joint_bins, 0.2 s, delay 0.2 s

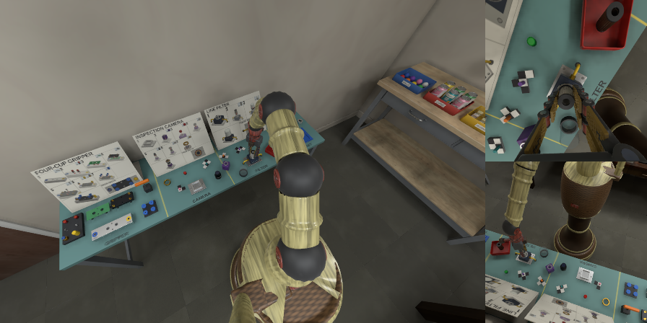R joints 12 45 32 70 0 33 -140, 671 -142 80, 1 0 -100, -79 -62 0, 30. Torso joints 385. Camera 47 165 1063, 50 -19 -84, -35 -94 0

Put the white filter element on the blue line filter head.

128 128 128 128 128 128 127 96 128
